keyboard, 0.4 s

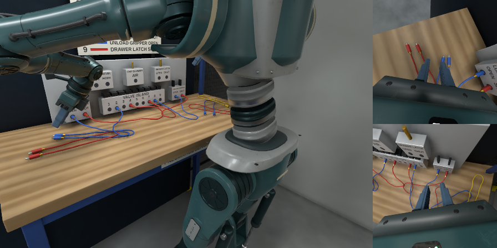R 52 108 1096, -52 82 22, 37 -1 93, 26. L -414 265 645, -56 82 -11, -16 3 99, 26. Base. Camera 345, 1 38 93, 100 -3 0

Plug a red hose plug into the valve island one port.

L> a17 f18 s69 q26 j1
